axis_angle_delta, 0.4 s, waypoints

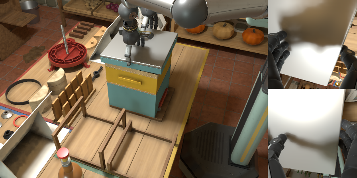R 552 71 384, 2 20 -98, -9 -98 -20, 109, tips 0 -64 145, 23 61 147, 0 62 147, -23 62 146. L 567 252 382, -2 -23 -97, 7 97 -23, 105, tips 0 65 144, 23 -58 147, 0 -57 147, -23 -58 147. Base. Camera 285 1189 1084, 21 -69 -69, -96 -28 -1

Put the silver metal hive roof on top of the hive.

right position: -0.1 1.1 -1.2; rotation: 0.95 -0.31 0.11 1.7; gripper: 9.4; thumb: 0.0 0.0 0.0; index: 0.0 -1.5 0.1; middle: 0.0 -1.8 0.2; ring: 0.0 -2.1 0.2
left position: 0.1 -1.4 -1.3; rotation: -0.83 -0.07 -0.56 1.7; gripper: 9.0; thumb: 0.0 -3.7 0.1; index: 0.0 0.0 0.0; middle: 0.0 0.0 0.0; ring: 0.0 0.1 0.0
base: 0.0 0.0 0.0
